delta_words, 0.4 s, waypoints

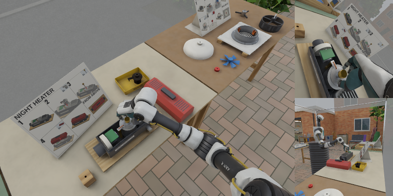R -112 796 460, 1 100 1, -97 1 26, 21, tips 15 21 124, 15 72 125, 7 43 74, -10 40 66, -22 39 59. Base. Camera 931, -1 80 60, 100 1 0

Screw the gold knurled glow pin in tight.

R up 1 away 2 tipnear 1 ccw 45 close 1t501499500i500500500m500500500r500499500l500500500 B500501500
